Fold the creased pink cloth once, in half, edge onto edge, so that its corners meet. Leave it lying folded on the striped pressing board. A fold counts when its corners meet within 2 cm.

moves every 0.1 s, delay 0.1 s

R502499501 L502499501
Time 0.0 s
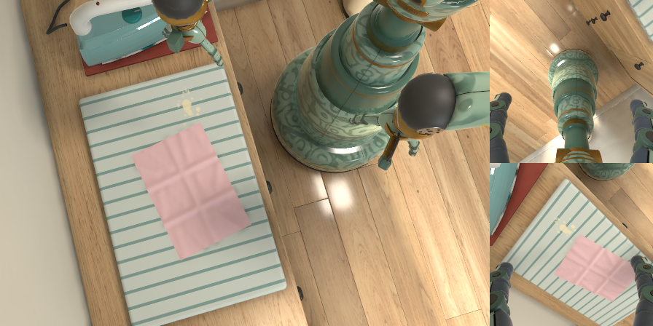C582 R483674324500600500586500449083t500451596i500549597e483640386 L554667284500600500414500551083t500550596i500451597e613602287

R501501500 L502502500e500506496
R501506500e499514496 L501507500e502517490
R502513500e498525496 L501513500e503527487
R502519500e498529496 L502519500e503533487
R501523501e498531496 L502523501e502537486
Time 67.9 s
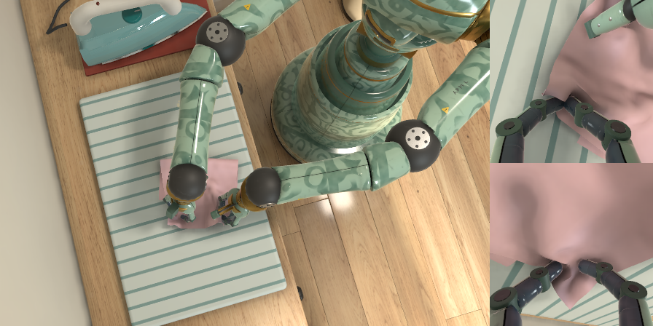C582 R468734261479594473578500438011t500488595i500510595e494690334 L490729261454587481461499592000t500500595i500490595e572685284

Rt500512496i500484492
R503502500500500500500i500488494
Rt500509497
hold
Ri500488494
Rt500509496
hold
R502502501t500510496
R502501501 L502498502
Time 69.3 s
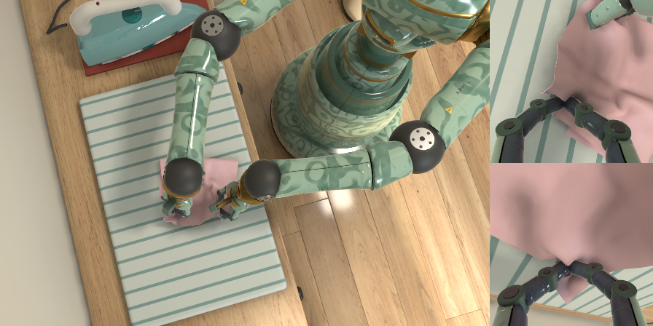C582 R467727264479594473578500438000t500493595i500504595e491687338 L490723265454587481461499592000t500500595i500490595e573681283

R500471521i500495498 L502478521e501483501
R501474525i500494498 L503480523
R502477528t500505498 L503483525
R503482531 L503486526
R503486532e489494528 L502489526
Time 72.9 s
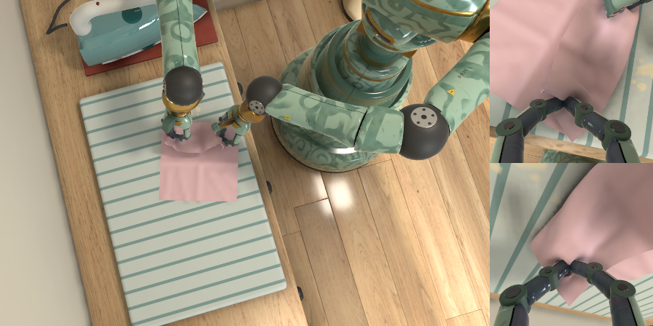C582 R468727297479594473578500437000t500493596i500503595e480680370 L491726296454587482461499592000t500500595i500490595e571674286

R501500470 L502502471
R501501470 L501502471
R501502474 L501503474
R501502479 L501503479
R501501484 L502502485
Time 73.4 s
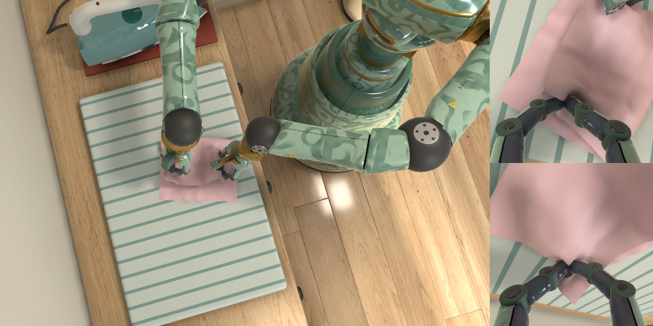C582 R467728281479594473578500437000t500493596i500503595e483681354 L491728280454587482461498592000t500500595i500490595e573679283

R502501489 L502501489
R502500495
L502500499
hold
hold
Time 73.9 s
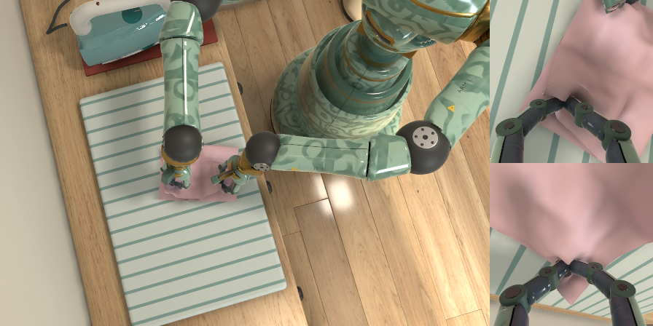C582 R467728276479594473578500438000t500493596i500503595e484682351 L491729276454587481461499592000t500500595i500490595e573680283

R504500499 L506499498
R506502498 L511500495
R506505497 L510504495
R504506498 L506508498e501503499
R500506500 L501508501
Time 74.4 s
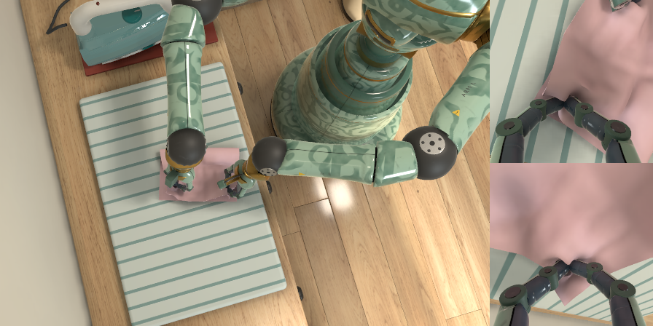C582 R469731275479594473578500438000t500493596i500503595e485683350 L494731274454587482461499592000t500500595i500490595e576680280

R497506501 L496506503
R496504501 L495504502
R497502501 L495502501
R499500501 L498501502
hold
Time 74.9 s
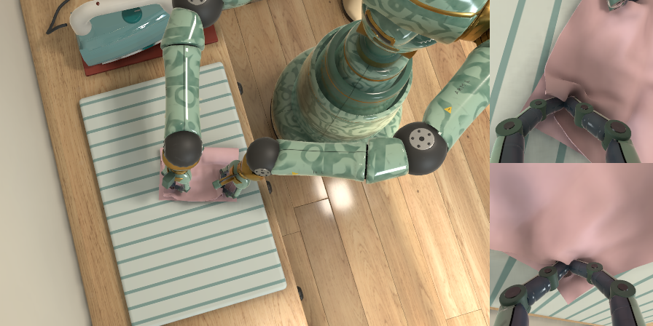C582 R466733275479594473578500438000t500493596i500503595e485684349 L491733275454587481461499592000t500500595i500490595e573683283

hold
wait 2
L501493502
L502487503
L503485504
L504485504
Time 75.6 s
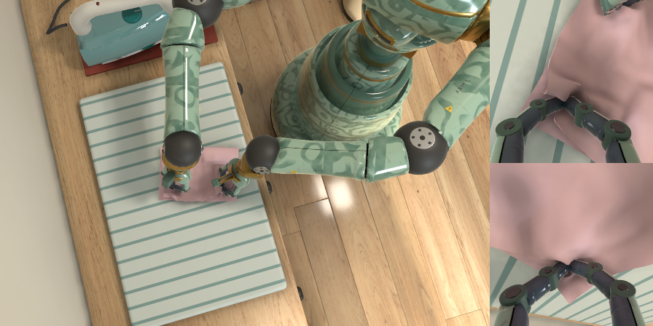C582 R466733275479594473578500438000t500493596i500503595e485684349 L491730275454587481461499592000t500500595i500490595e574680282

L503491502
L502497501
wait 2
Lt500495498
Lt500501499i500502499
Lt500512501i500495501
Lt500520501i500490502
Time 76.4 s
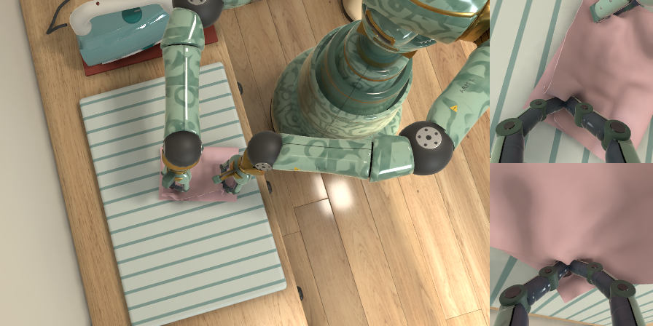C582 R466733275479594473578500438000t500493596i500503595e485684349 L491727276454587481461499592000t500501595i500490595e574679282

Lt500518501i500490502
Li500493501
hold
hold
hold
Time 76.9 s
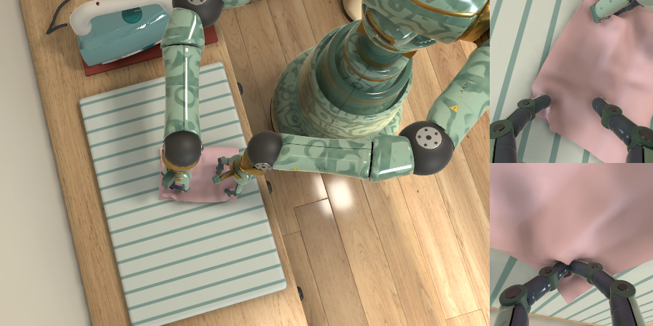C582 R466733275479594473578500438000t500493596i500504595e485684349 L491727276454587481461499592030t500521597i500480597e574679282

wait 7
Rt500504498i500496498
Rt500497500i500504500
Rt500489501i500514502
Rt500486501i500517502
hold
hold
hold
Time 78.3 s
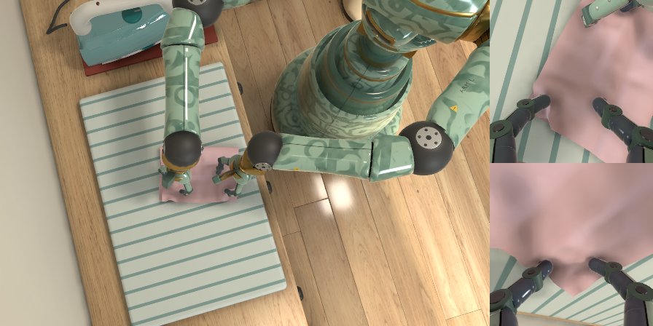C582 R466733275479594473578500438029t500480597i500520597e485684349 L491727276454587481461499592030t500521597i500480597e574679282

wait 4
R501498501
R501495501
R502492501
R502489500
R501485500
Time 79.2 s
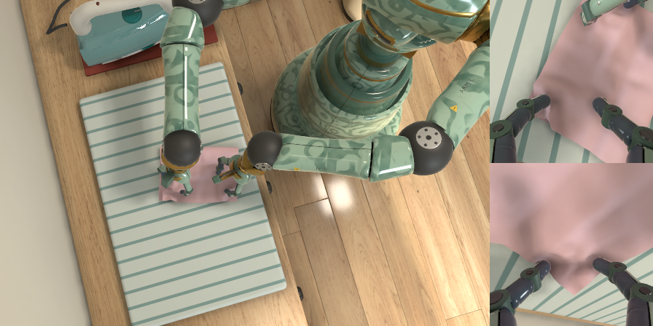C582 R466731275479594473578500438031t500479597i500521597e485683349 L491727276454587481461499592030t500521597i500480597e574679282

R502487501
R502493501
hold
hold
hold
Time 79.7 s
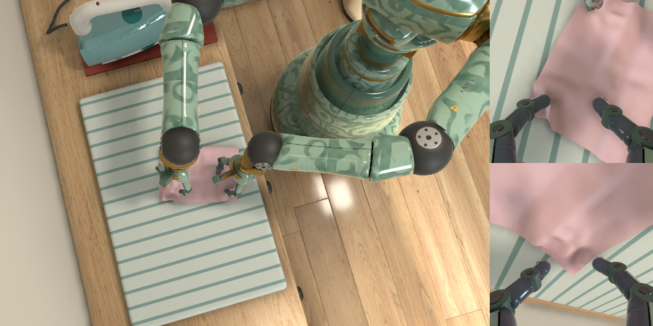C582 R466727275479594473578500437031t500479597i500521597e485681350 L491727276454587481461499592030t500521597i500480597e574679282

R501499499t500505500i500495500 L504499500t500495500i500506500
R500500498 L505499498
R499500497t500505500i500494500 L506499497t500495500i500506500
R499500497t500505500i500494500 L506500498t500495500i500506500
R500500497t500505500i500494500 L506500498t500495500i500506500
R499500498t500505500i500494500 L506500498t500495500i500506500
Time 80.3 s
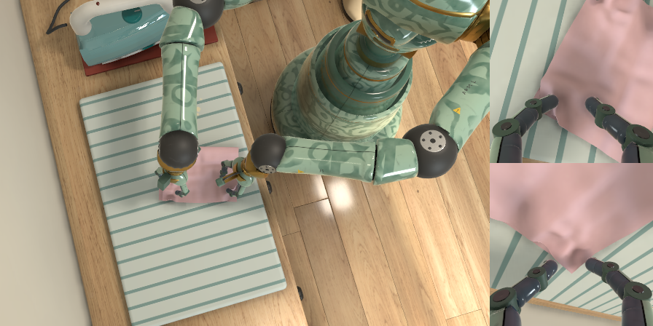C582 R465728273479594473578500438017t500486597i500514597e486682347 L493727274454587481461499592016t500514597i500487597e576679280

R499500498t500505500i500494500e504497494 L506500498t500495500i500506500
R500500497t500505500i500494500e504498492 L506500498t500495500i500506500
R500499497t500505500i500494500 L507500497t500495500i500506500
R499500497t500505500i500494500 L506500497t500495500i500506500
R499504498t500505500 L504504499t500496500i500503499e501501500
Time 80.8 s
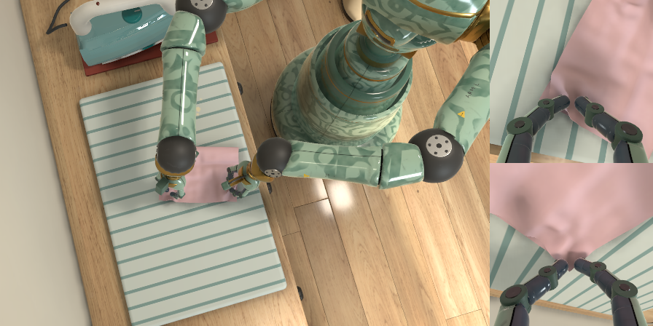C582 R464728271479594473578500437001t500494597i500505597e487681345 L496728273454587482461499592000t500506597i500495597e578679278

R498509498t500505498i500492496 L503510501t500494498i500509496e499504501
R498510497t500510495i500485492 L502510500t500490495i500515492
R498510498t500508496i500487493 L502509499t500492495i500514493
R498507498t500507497i500489495 L502507498t500495497i500508496
R499504498t500510495i500484491 L502506498t500492496i500513493
